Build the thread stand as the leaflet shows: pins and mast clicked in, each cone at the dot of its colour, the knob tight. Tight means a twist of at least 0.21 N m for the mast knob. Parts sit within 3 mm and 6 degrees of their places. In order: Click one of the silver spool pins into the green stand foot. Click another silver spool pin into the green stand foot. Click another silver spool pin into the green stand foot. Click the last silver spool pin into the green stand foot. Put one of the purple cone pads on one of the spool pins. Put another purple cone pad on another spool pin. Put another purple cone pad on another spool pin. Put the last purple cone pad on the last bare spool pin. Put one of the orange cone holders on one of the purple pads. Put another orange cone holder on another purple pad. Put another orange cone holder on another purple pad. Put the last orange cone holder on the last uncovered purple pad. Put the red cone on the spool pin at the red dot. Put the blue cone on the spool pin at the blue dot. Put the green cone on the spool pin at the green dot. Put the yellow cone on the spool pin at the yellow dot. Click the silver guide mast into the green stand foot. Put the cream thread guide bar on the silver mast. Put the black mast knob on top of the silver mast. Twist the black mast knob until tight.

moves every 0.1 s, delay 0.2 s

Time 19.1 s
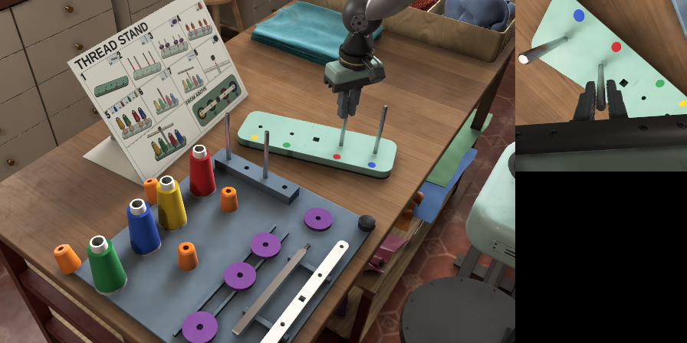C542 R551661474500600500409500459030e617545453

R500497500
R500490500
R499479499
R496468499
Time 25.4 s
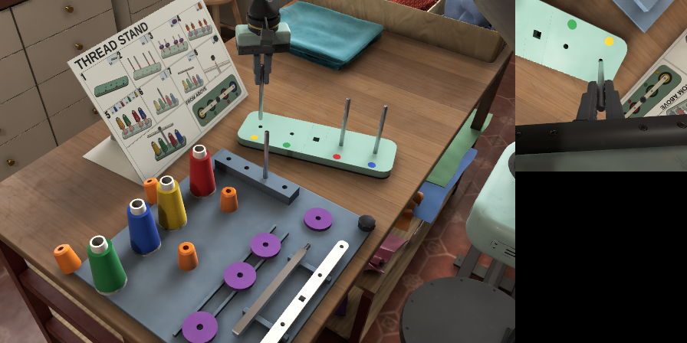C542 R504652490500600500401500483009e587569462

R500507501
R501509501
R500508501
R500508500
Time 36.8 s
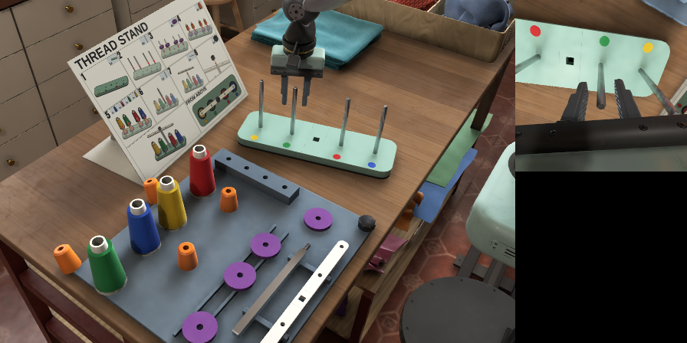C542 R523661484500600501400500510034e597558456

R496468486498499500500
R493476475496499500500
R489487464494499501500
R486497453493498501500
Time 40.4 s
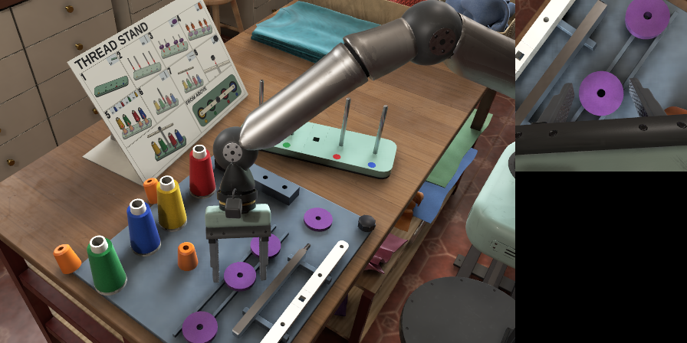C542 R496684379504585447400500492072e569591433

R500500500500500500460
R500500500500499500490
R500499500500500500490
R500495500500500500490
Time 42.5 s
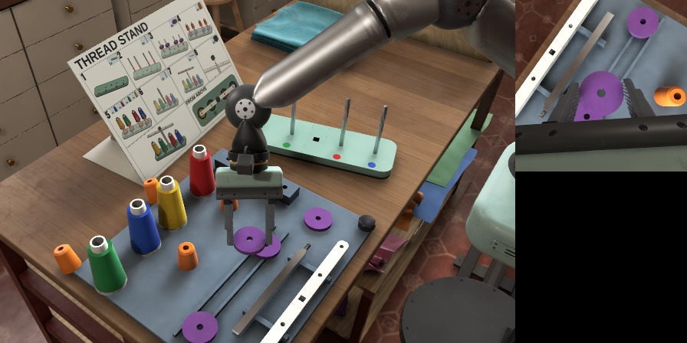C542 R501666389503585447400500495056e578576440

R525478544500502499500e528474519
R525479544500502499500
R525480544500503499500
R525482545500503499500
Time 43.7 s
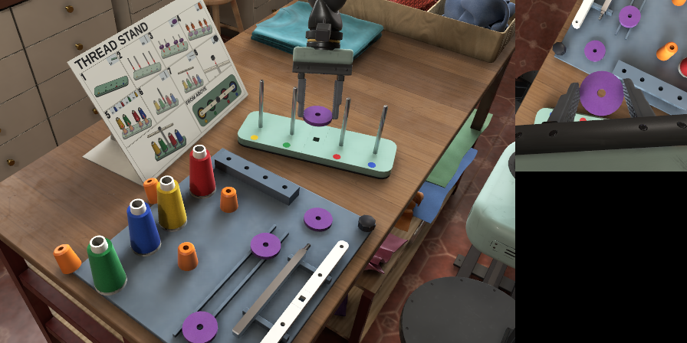C542 R533643449496585447400500507056e612549461

R510499518
R505500508
hold
hold
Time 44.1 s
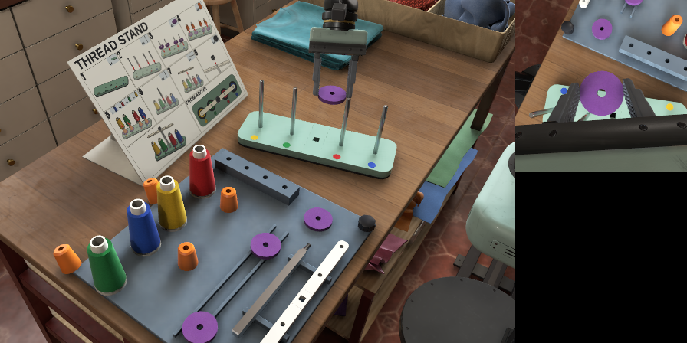C542 R540641463495585447400500510056e616548464

hold
R503501503
R508503507
R515504512
R519506515
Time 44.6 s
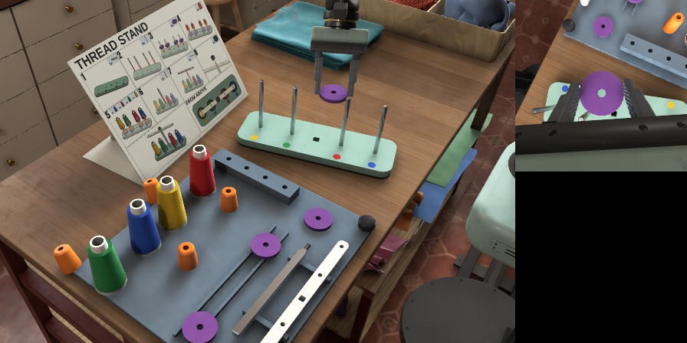C542 R541642464495585447400501510056e617548464

R519506515
R516506513
R510508508
R504509504
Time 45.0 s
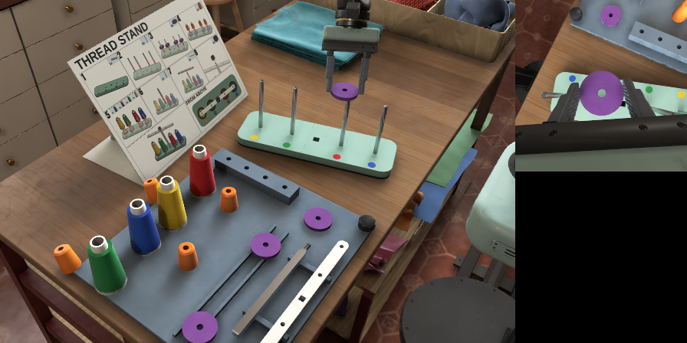C542 R548644470495585447400500510056e619547466

R501509501
R501510500
R500512500
R500514500
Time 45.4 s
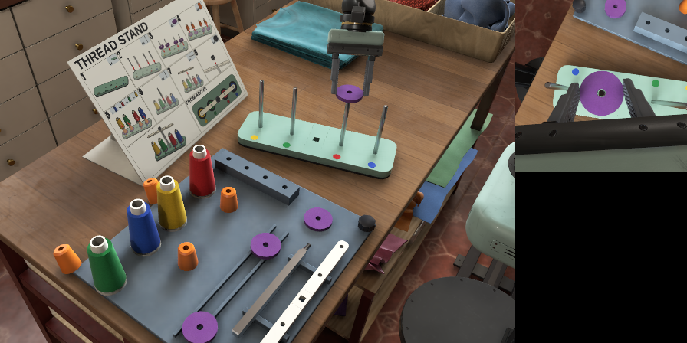C542 R551648472495585447400501510056e619547467

R500519500
R500525500
R500533500
R500539500
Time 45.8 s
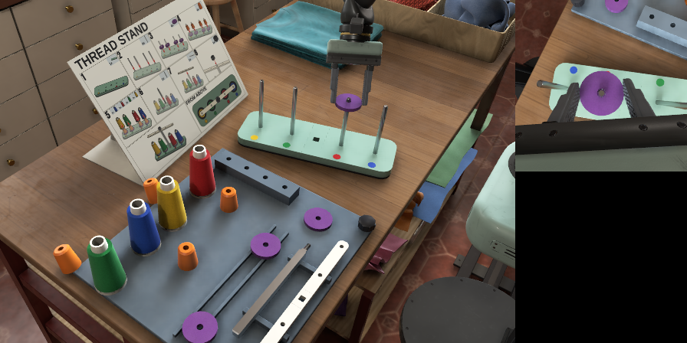C542 R551654472495585447400501510055e617549469

R500540500
R500537500
R500530500
R500522500
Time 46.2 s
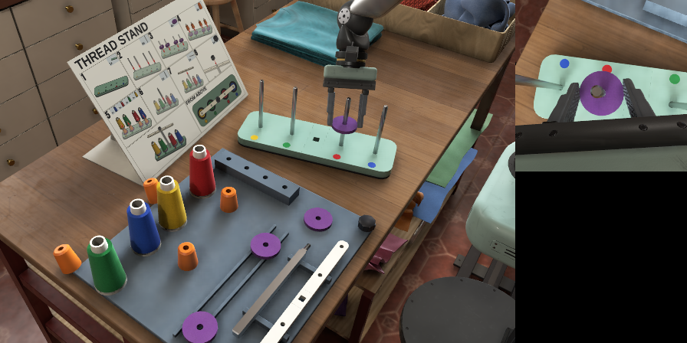C542 R551670472496585447400501510056e609555475

R500514500
R500509500
R500504500
R500502500
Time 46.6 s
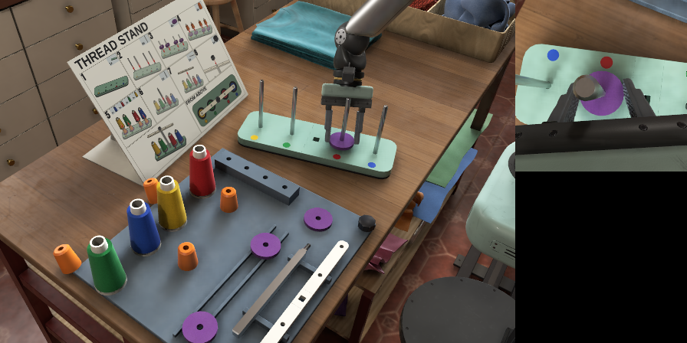C542 R551681472495585447400501510056e604560479

hold
hold
R500500500500500500516
hold
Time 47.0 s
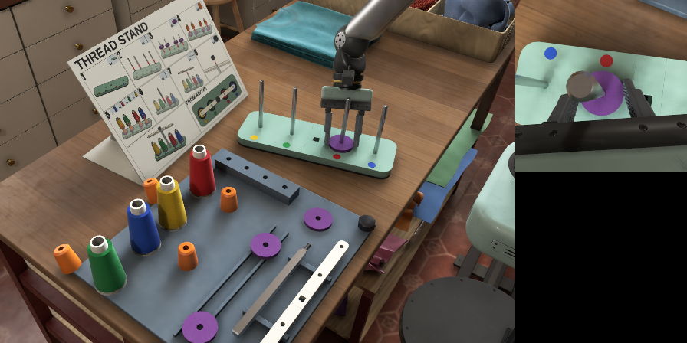C542 R551682472495585447400500510056e604561479

hold
hold
R500499500
R500493500
R500485500
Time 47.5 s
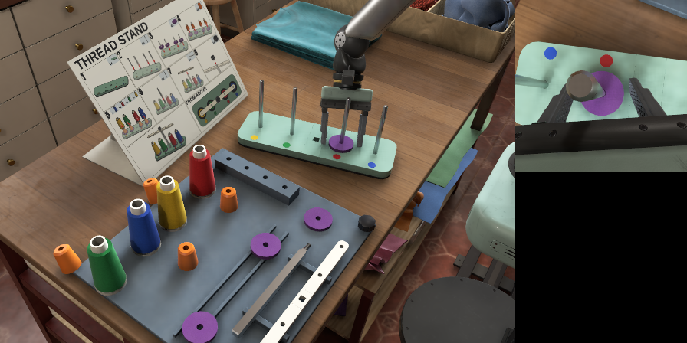C542 R551682472495585447400500510072e604561479

R500472500
R500461500
R500453498
R499453496500501500500
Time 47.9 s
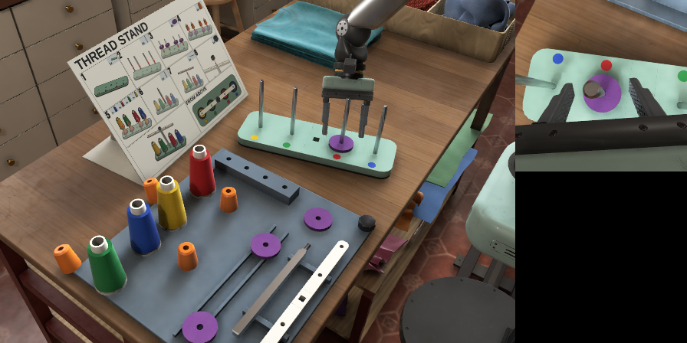C542 R551673473495585447400500510072e607557476

R497462491500502500500
R494474484500503500500
R490488472500505500500
R487499462500506500500
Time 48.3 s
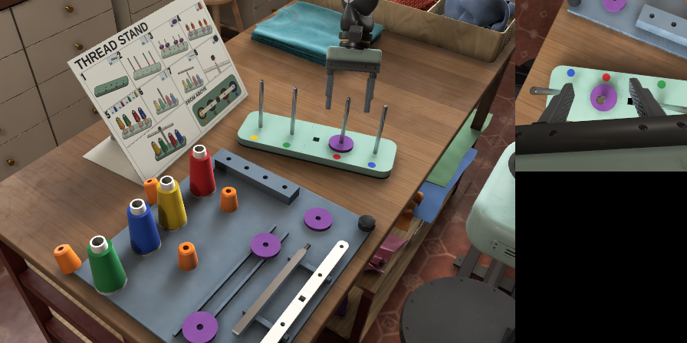C542 R550655469494585448401500512072e616549468

R484508456500508500500
R483513453499509500500
R484518453499508500500
R484522454500508501500
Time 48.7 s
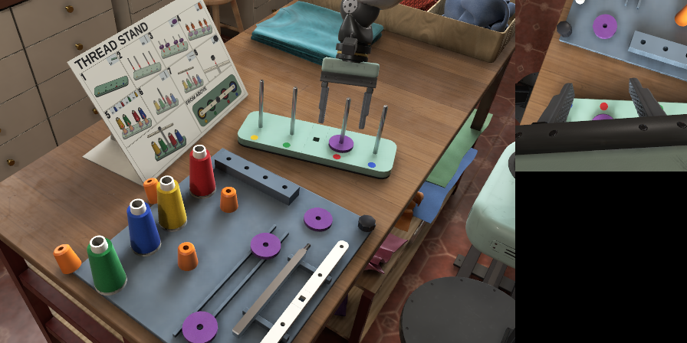C542 R544655452488585449403500522072e617547462

R484523456500509501500
R485524456500508500500
R486523459500507500500
R487521463500507501500
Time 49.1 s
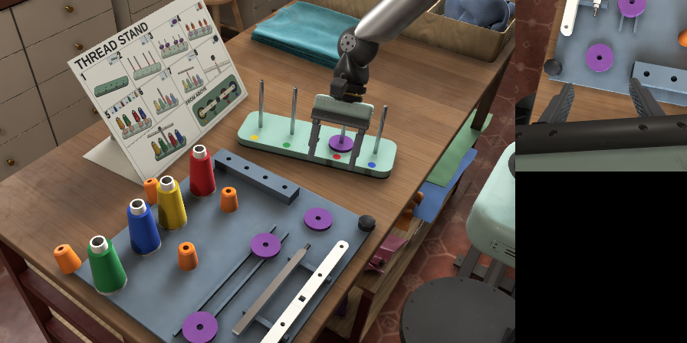C542 R538665432482585450406500535072e611549457

R491515473500506501500
R494509484
R497503493500501500500
hold
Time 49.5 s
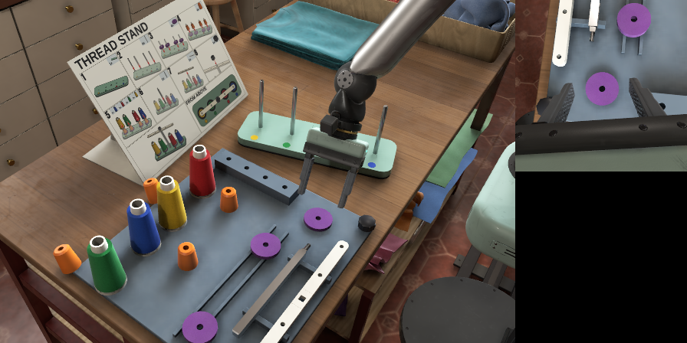C542 R533673418477585452410500543072e604553454

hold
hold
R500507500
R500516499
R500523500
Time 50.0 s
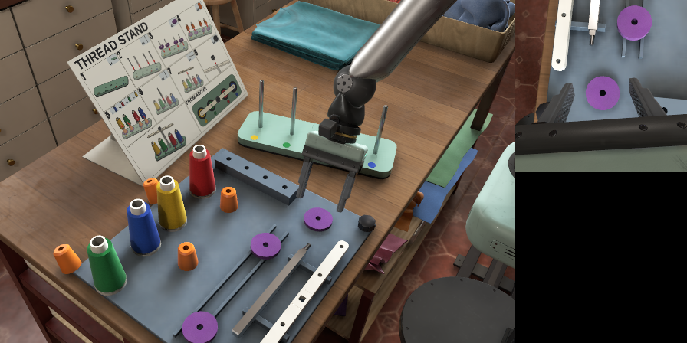C542 R533673417477585452410500543072e603553453

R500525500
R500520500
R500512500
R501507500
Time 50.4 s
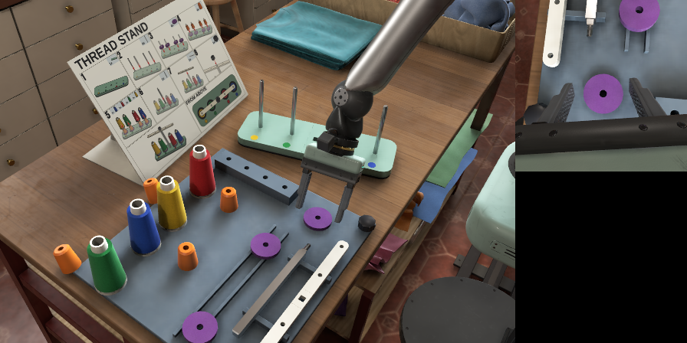C542 R533682417477585452410500543072e597558457

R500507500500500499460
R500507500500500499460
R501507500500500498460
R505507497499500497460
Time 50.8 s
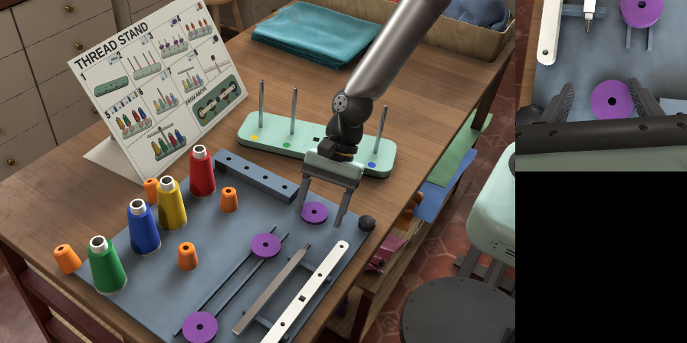C542 R533684417476585453410498543070e595560459

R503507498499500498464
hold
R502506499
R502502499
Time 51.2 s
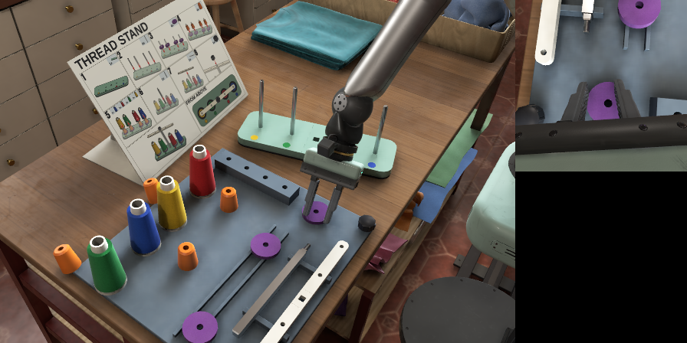C542 R532684417475584453410497543033e595560459

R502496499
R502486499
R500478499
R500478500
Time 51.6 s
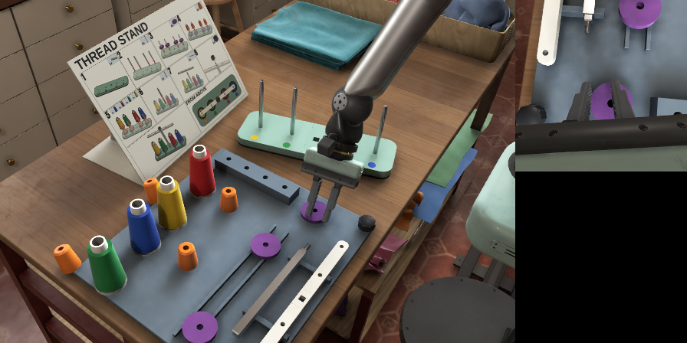C542 R533683417476585452410499543007e596559458

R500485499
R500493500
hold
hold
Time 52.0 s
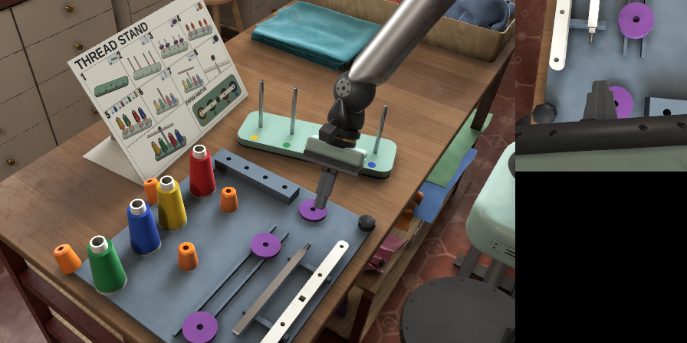C542 R533675416477585452410500543000e602554454

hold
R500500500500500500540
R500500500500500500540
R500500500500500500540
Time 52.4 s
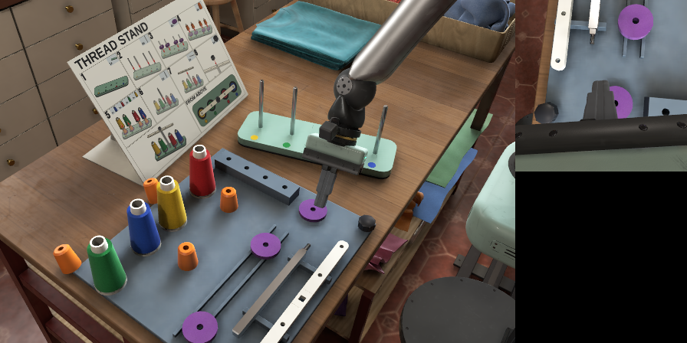C542 R533674417477585452410500543000e602554454

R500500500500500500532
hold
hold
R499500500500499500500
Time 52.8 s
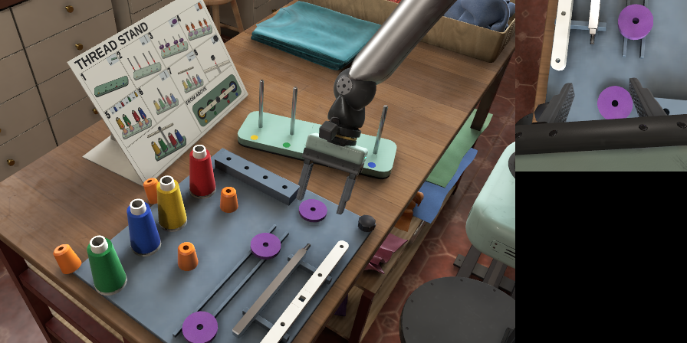C542 R533674417477585452410500543072e602554454

R499500501500497500500
R500500502500494500500
R500499503500489500500
R499498504500486500500
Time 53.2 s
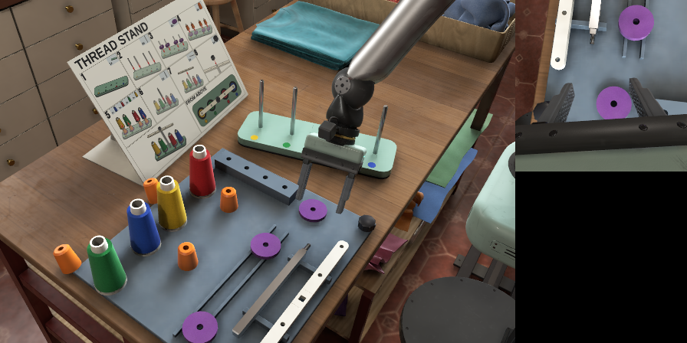C542 R533674417478585452408500540072e602554454

R499498504500484500500
R499499505500483499500
R499499506500482499500
R499499505500482500500
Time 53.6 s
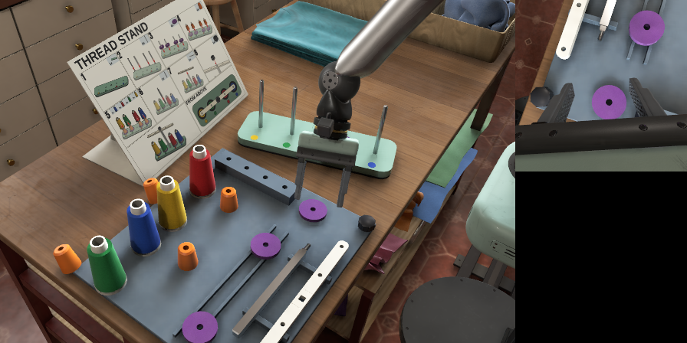C542 R533673418490585448402500519072e599556455

R500500505500483500500
R500500505500484500500
R499500505500484500500
R499500504500487500500
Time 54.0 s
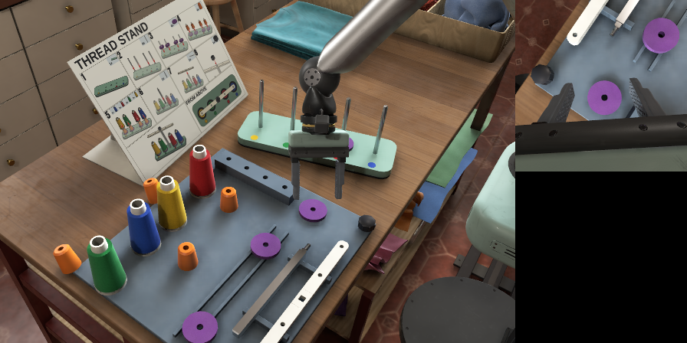C542 R532673421504585447400500492072e595560456

R500501502500492500500
R500500501500496500500
hold
hold
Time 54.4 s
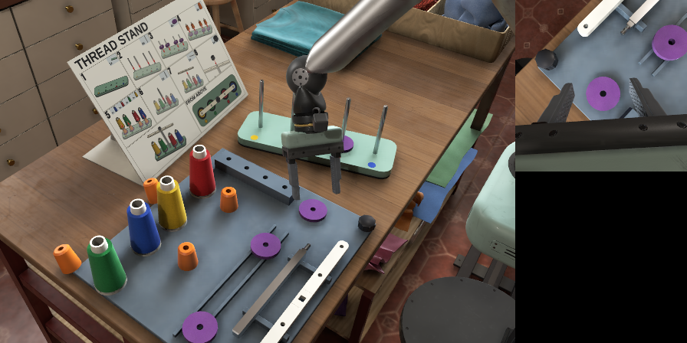C542 R532673422513585449403500476072e591563457

hold
R501507500
R501515500
R500523500
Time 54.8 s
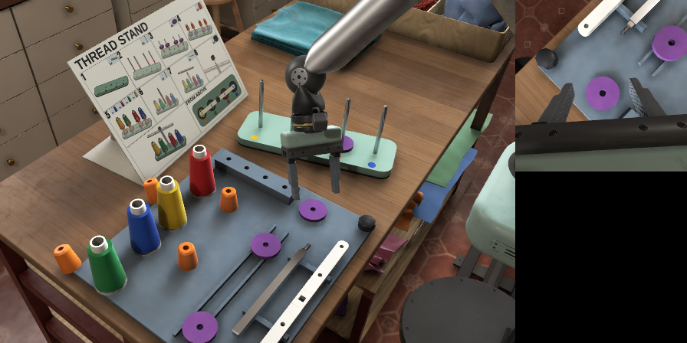C542 R532673423513585449403500476072e591563457

R500526500
R500520500500499500500
R500512500
R500506500
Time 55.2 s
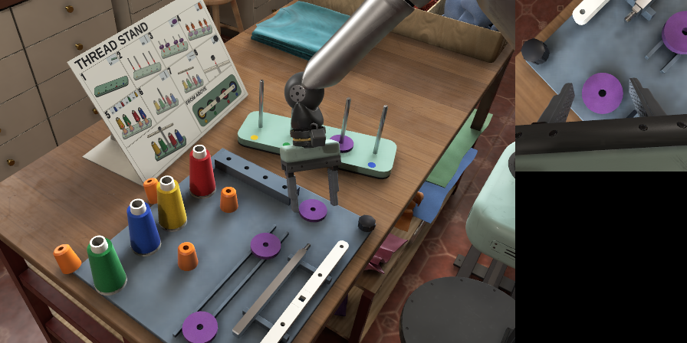C542 R532683423513585449403500475072e587567458

R500503500
hold
hold
R500500500500500500460
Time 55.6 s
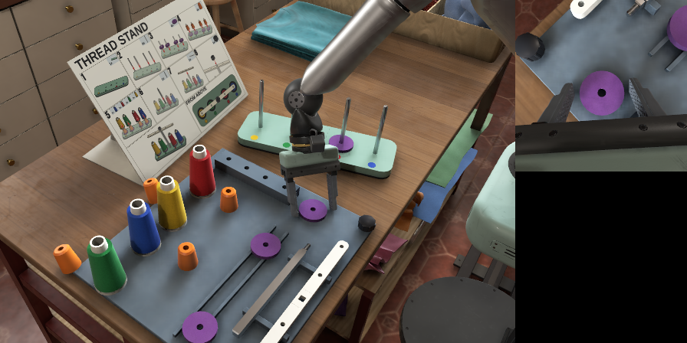C542 R532686423514585449403500475072e585569459

R500500500500500500460
R500500500500500500460
R500500500500500500490
R500499500500500500490
R500495500500500500490
R500490500
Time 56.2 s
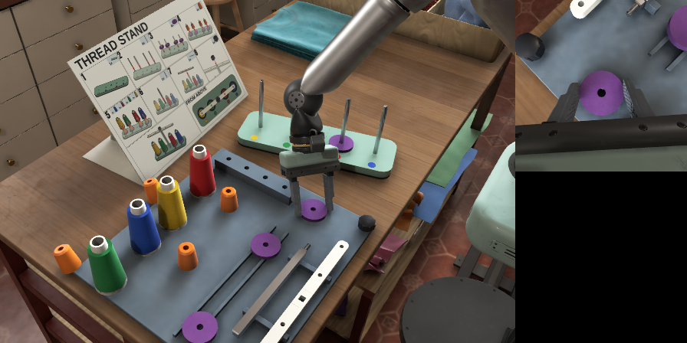C542 R532686423513585449403500475056e585569459

R500482500
R500476500
R500479499
R500486500
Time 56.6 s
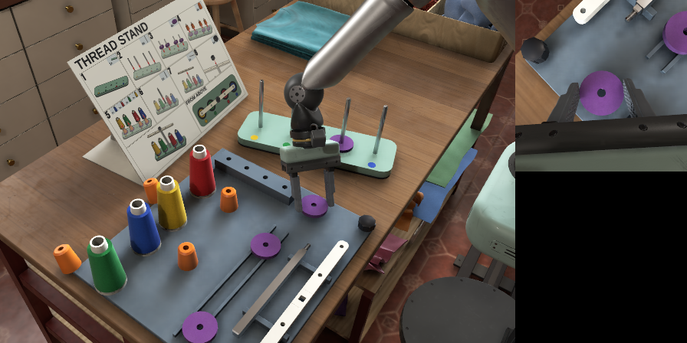C542 R532681423513585449403500475056e587567458

R500493500
hold
hold
R499497505500501500500
